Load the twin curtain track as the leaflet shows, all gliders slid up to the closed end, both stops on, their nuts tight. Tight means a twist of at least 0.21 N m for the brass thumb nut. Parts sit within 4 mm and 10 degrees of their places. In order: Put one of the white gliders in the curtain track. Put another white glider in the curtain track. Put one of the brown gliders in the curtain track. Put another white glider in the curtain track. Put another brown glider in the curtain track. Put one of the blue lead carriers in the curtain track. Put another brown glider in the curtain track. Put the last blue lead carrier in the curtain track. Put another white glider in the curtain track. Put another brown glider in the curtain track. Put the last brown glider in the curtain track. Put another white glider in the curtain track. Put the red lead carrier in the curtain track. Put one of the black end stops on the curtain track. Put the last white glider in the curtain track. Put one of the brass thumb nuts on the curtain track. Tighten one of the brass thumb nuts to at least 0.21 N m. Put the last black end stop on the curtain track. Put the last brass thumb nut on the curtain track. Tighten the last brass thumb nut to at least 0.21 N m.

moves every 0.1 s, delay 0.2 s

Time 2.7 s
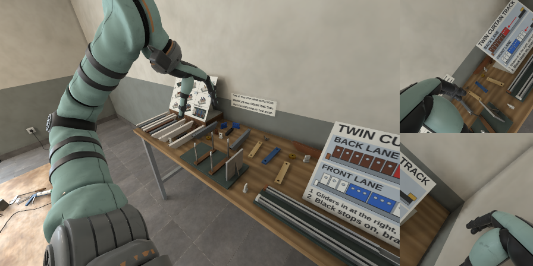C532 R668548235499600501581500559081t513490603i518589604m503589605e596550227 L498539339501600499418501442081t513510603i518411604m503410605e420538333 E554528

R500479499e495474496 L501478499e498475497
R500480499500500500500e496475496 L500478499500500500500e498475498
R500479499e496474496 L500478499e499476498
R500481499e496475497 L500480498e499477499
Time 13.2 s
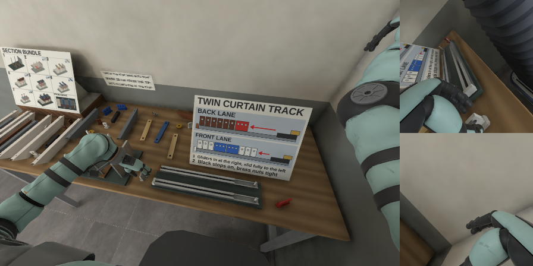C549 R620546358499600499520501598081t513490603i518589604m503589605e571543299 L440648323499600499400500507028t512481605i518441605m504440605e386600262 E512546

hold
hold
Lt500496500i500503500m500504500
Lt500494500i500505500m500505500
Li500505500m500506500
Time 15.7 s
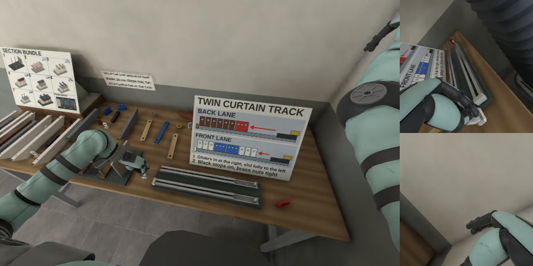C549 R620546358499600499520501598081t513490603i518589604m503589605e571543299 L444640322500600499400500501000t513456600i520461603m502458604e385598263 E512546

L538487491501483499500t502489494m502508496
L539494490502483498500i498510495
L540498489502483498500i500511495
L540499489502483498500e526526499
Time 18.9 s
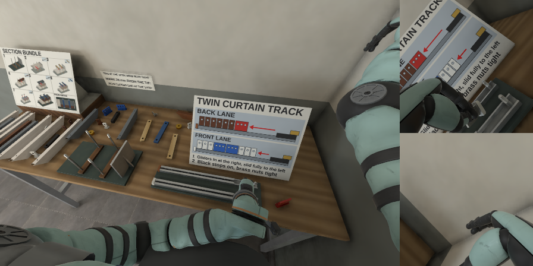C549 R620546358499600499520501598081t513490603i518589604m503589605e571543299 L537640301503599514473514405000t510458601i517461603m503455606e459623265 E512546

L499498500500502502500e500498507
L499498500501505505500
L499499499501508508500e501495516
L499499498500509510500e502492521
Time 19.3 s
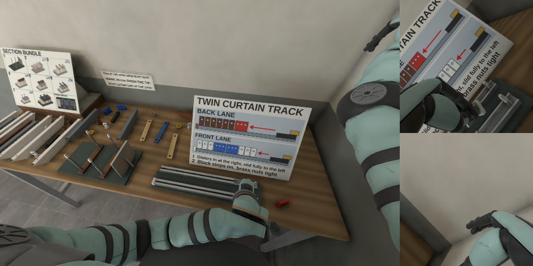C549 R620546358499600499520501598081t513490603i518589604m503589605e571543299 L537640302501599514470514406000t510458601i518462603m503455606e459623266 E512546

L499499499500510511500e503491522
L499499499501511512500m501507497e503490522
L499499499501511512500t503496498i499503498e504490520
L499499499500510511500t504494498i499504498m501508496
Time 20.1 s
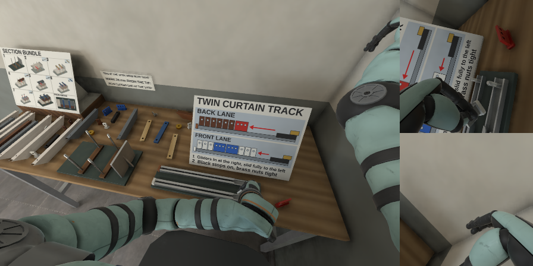C549 R620546358499600499520501598081t513490603i518589604m503589605e571543299 L536640301472594521439499421000t510458601i517462603m503456606e462616281 E512546

L499500499501510511500i499505497
L499499498500511511500t504491496
L499499497500511511500i498505497
L499500498500510511500t504490495e505490512
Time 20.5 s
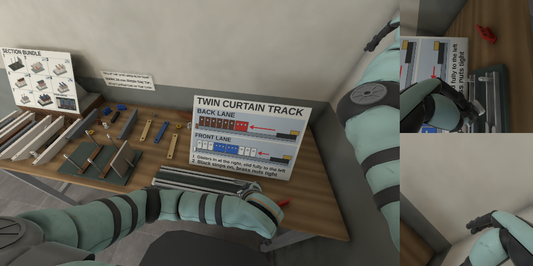C549 R620546358499600499520501598081t513490603i518589604m503589605e571543299 L535640301461588527429490430000t511457601i518463603m503456606e464613285 E512546

L499500499501510511500i499506497e506486517
L498499499501511511500t505489495i500508496m502510495
L498499498500511511500t505488494e505491509
L499500498500510511500i499508496e507488511
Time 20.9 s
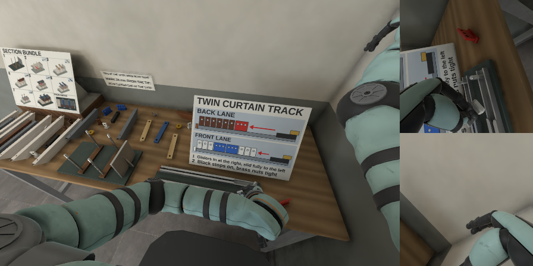C549 R620546358499600499520501598081t513490603i518589604m503589605e571543299 L534640301451579537420476444000t510456601i517463603m503456606e467609290 E512546

L499499498500510511500t506487493i500508496m500511494e508485514
L498499498500510511500e507483515
L498499499501508508500e506485512
L498499499500506506500m497512493
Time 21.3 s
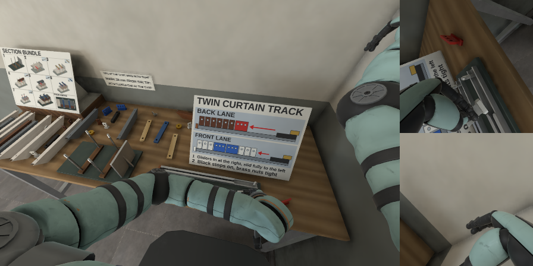C549 R620546358499600499520501598081t513490603i518589604m503589605e571543299 L534640301444570546418462457000t510456601i517466601m507455607e470603295 E512546

Li499505497e502494505
hold
L499498499500500500500
hold
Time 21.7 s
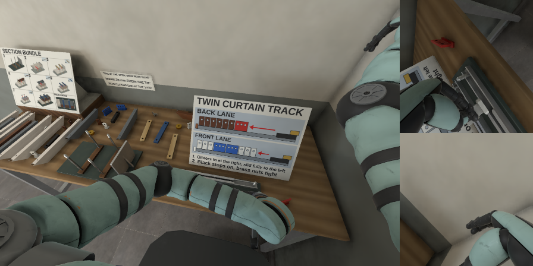C549 R620546358499600499520501598081t513490603i518589604m503589605e571543299 L533641301443566549418458461000t511456601i517466601m508455607e471600297 E512546

L499499499
L499500499503500499500e501497502
L499500499506500499500e503494504
L499501500508500499500e506492505
L499502500511500499500
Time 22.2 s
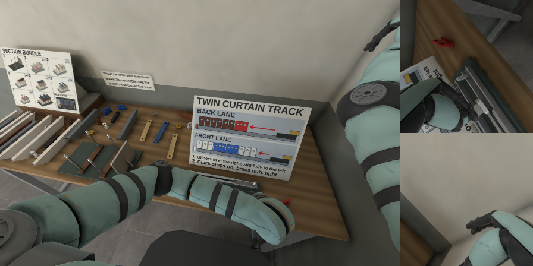C549 R620546358499600499520501598081t513490603i518589604m503589605e571543299 L533641301444565551418460460000t511456601i517466601m508455607e472599298 E512546

L499502500512500499500
L499502500512500499500
L499502500512500498500
L499502500511501498500
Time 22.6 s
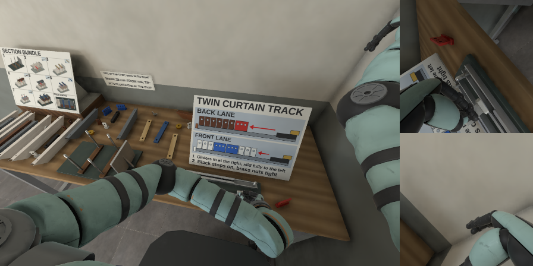C549 R620546358499600499520501598081t513490603i518589604m503589605e571543299 L533642302444558559417467455000t511456601i517466601m507455606e474599297 E512546

L499502500509501499500e500506493
L499501500507500499500
hold
L499499499501500500500
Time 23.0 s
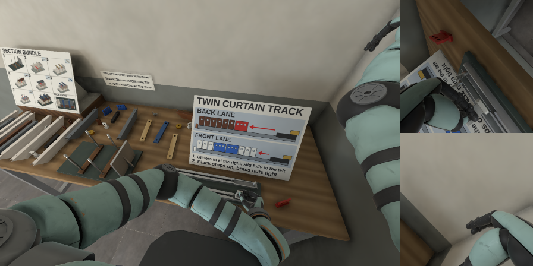C549 R620546358499600499520501598081t513490603i518589604m503589605e571543299 L534643303446549569416476451000t510456601i517466601m507455606e474601294 E512546

hold
hold
hold
L498499498501501499500e498503499
L497500498503502499500
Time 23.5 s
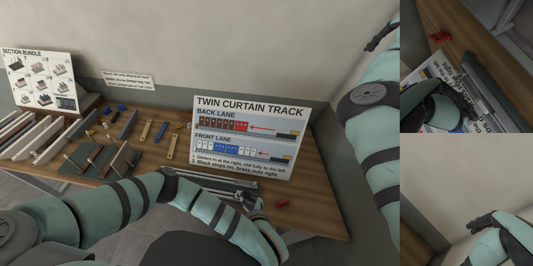C549 R620546358499600499520501598081t513490603i518589604m503589605e571543299 L534643303446547570416478450000t510456601i517466601m507455606e475602293 E512546

L497501498505502498500e496504498
L498501497505502497500
L498502497504502497500e496504497
L498503498504502498500
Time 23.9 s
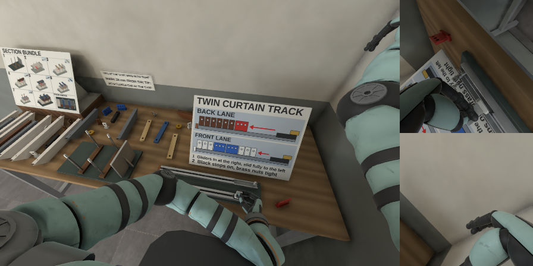C549 R620546358499600499520501598081t513490603i518589604m503589605e571543299 L533644302449544574414483451000t510456601i517466601m507455606e473604292 E512546

L498504499e497504497
L499504499
L499503500e498503498
hold
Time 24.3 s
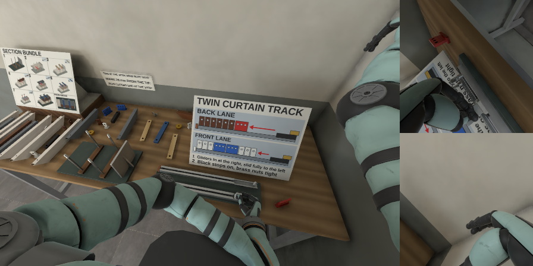C549 R620546358499600499520501598081t513490603i518589604m503589605e571543299 L533646302451542576413486452000t510456601i517466601m507455606e472606291 E512546

L499500499
hold
hold
hold
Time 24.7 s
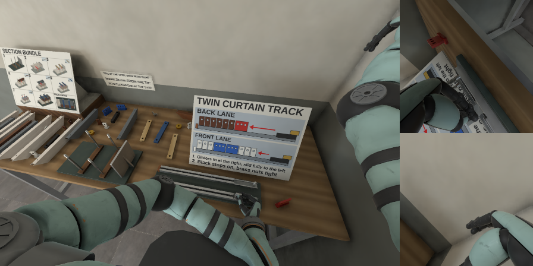C549 R620546358499600499520501598081t513490603i518589604m503589605e571543299 L533647302451542576413486452000t510456601i517466601m507455606e471607290 E512546

L498498500e497502499
L497499500
L495499500
L494499500e493504500
L494499500
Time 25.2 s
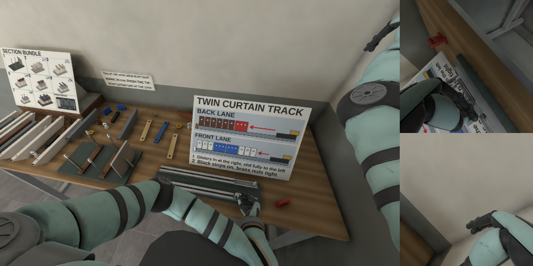C549 R620546358499600499520501598081t513490603i518589604m503589605e571543299 L533647302451542576413486452000t510456601i517466601m507455606e471607289 E512546

L493499500
L493499501m497512494
L493499501
L493499500
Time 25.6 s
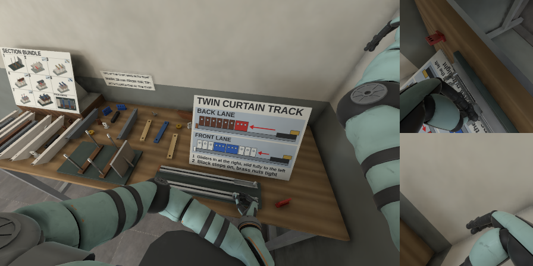C549 R620546358499600499520501598081t513490603i518589604m503589605e571543299 L530647303451542576413486452000t510456600i517466601m507455606e467609290 E512546

L493499500
L493499501
L493498501
L494498500
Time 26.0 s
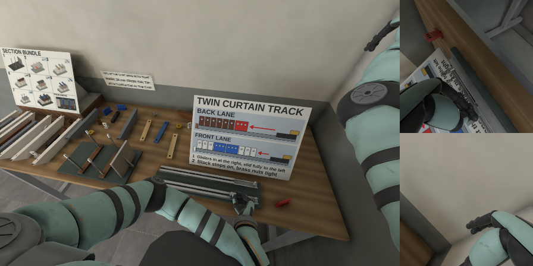C549 R620546358499600499520501598081t513490603i518589604m503589605e571543299 L528647303451542577413486452000t510456600i517466601m508455607e465609290 E512546

L494499501
L493499501
L493498500
L494498500
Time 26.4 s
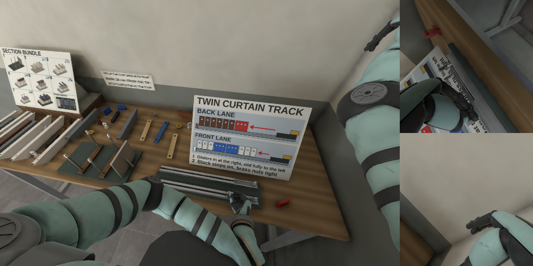C549 R620546358499600499520501598081t513490603i518589604m503589605e571543299 L525647304451542576413486452000t510456600i517466601m508455607e462610291 E512546

L494499501
L493499501
L493499500
L494499500
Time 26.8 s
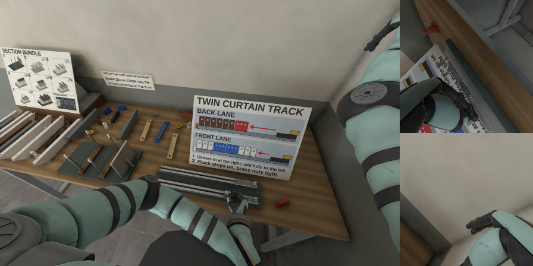C549 R620546358499600499520501598081t513490603i518589604m503589605e571543299 L523647304451542576413486452000t510456600i517466601m508455607e461610292 E512546

L494499501
L493499501
L493499500
L493499500
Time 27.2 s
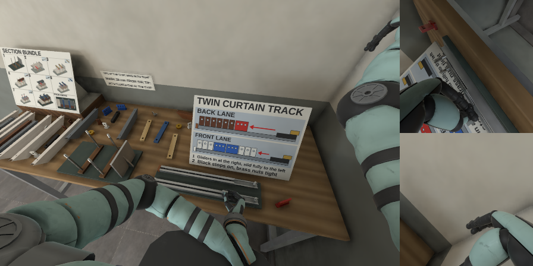C549 R620546358499600499520501598081t513490603i518589604m503589605e571543299 L521647305451542576413486452000t510456600i517466601m508455607e457610292 E512546

L493499501
L494498500
L495498500
hold
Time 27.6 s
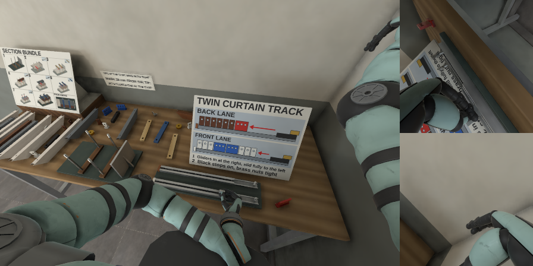C549 R620546358499600499520501598081t513490603i518589604m503589605e571543299 L518647305451542576413486452000t510456600i517466601m508455607e456610293 E512546

hold
Lt504489495i499504498
Lt502495498i500502499m498506497
Lt500501500i500499500m500499500
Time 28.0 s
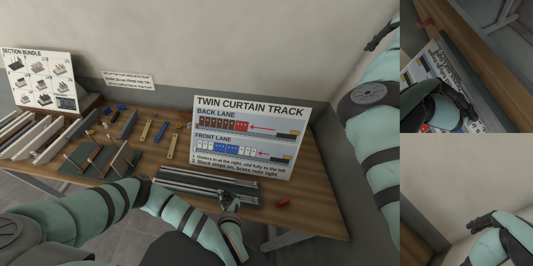C549 R620546358499600499520501598081t513490603i518589604m503589605e571543299 L517647306451542576413486452000t510456600i517466601m508455607e455610293 E512546

hold
Lt500502500i500498500m501498500
Lt500503500i500497500
Lt501507502i501493502m501496499
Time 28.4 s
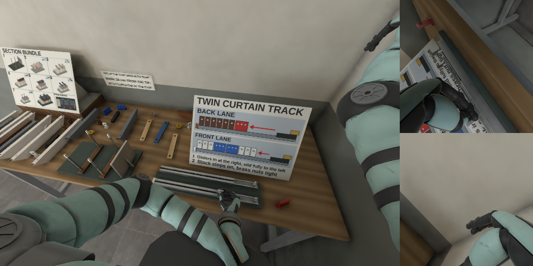C549 R620546358499600499520501598081t513490603i518589604m503589605e571543299 L517647306451542576413486452000t510456600i517466601m508453607e455610293 E512546

Lt502514504i501489504m499495499
Lt503519505i502484506m497497499
Lt504522505i501480506m496499499
Lt505525505i501476507
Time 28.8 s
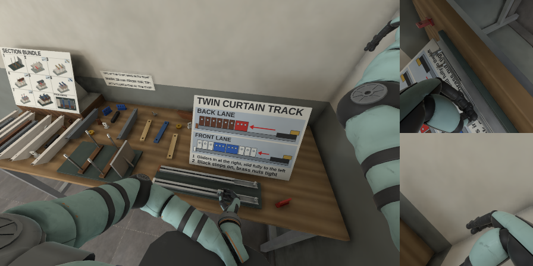C549 R620546358499600499520501598081t513490603i518589604m503589605e571543299 L517647305451542576413486452000t510458600i517465599m507449606e455610293 E512546

L499498500t506527506i500473508
Lt507530506i500469508m499500500
Lt505519505i500473507
Lt506522506i501481506
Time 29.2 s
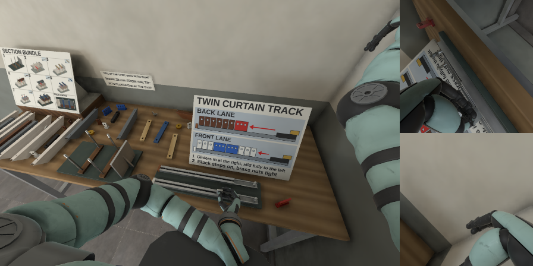C549 R620546358499600499520501598081t513490603i518589604m503589605e571543299 L517647305451542576413486452000t510462600i517462600m504448606e455610293 E512546

Lt504514505i501480506m499502499
Lt503511505i501486506
Lt503512504i501486505m500501499
Lt503513504i501485505m500499499
L499499501t503512504i501487505m501501499
L499499500t503516504i501483505m500497499
L499499499t503512504i501486505m500500499
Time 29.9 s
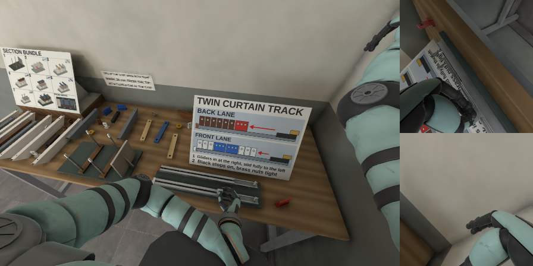C549 R620546358499600499520501598081t513490603i518589604m503589605e571543299 L518647305451542576413486452000t510461600i517462600m503447605e455610293 E512546

L498499498t503518504i501482505m500494499
L498498497t503513505i501485505m500499500
L499498497t503519505i501481505m501494500
L499499498t503516503i500479504m500495500
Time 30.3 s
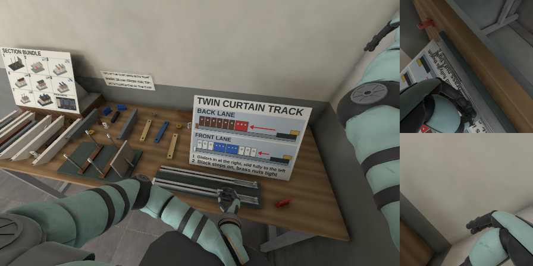C549 R620546358499600499520501598081t513490603i518589604m503589605e571543299 L517647305451542576413486452000t510461600i517460601m503444604e455611292 E512546

Li500478503m500496499
Li500477503m500498500
Li501476503
Li501475503m500501500
